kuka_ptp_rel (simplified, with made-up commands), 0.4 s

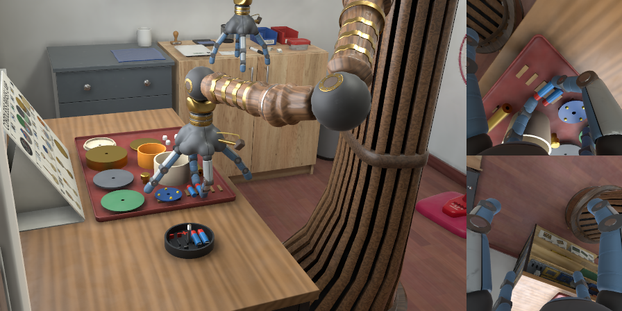R joints 105 105 -123 142 72 -58 -53, 297 -499 160, 0 0 -100, 0 100 0, 195, tips 0 -110 179, 109 0 179, 0 109 179, -109 0 179. L joints 74 65 -117 124 55 -84 -17, 475 284 23, 0 0 -100, -26 97 0, 46, tips 0 32 179, 137 0 164, 0 -33 179, -138 0 164. Torso joints 422. Base. Camera 520 1506 681, -10 -90 -42, -100 9 4

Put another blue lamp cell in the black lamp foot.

L: PTP_REL {A1 0.39, A2 0.58, A3 0.54, A4 0.42, A5 0.72, A6 -0.22, A7 -0.35}
L: GRIP(30.8)
L: SET_index({index_x -3.6, index_y 0.0, index_z 2.9})
L: SET_ring({ring_x 2.2, ring_y 0.0, ring_z 1.5})
